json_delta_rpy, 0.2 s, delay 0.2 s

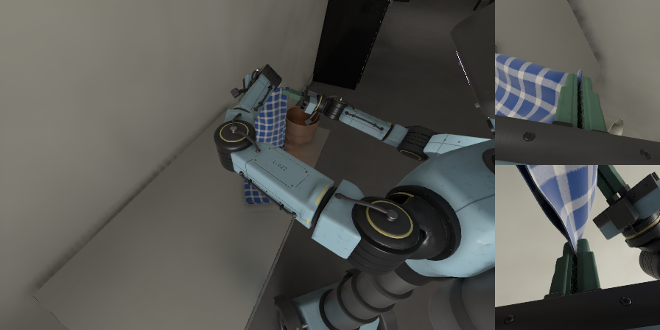R 643 109 310, 49 84 25, -86 52 -6, 3. L 689 273 270, 67 23 -71, 74 -13 66, 3. Camera -74 482 743, 65 -20 -73, -30 -96 -1

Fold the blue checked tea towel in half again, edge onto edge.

{"right": {"position": {"x": 16.8, "y": -2.0, "z": -4.0}, "rotation": {"roll": 1.5, "pitch": 2.6, "yaw": -1.1}, "grip": 0.00}, "left": {"position": {"x": 21.4, "y": -4.6, "z": -4.3}, "rotation": {"roll": -0.1, "pitch": -0.6, "yaw": 0.0}, "grip": 0.00}}
